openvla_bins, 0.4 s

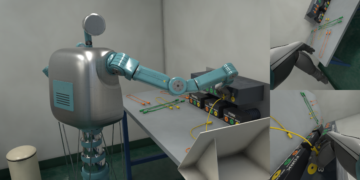R 513 50 1539, 43 82 37, -36 -22 91, 3, tips 19 33 106, 20 58 108, 6 45 63. L -285 -149 2093, 6 87 49, -100 8 -2, 96, tips 15 12 123, 21 -106 124, 4 -106 125. Base. Camera 653, -7 -96 -26

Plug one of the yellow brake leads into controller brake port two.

134 126 129 127 118 124 0 128 129 128 128 127 127 128 128 128 128 128 128 128 128 128 255 128 128 128 128 128 128 128 128 128 128 128 128
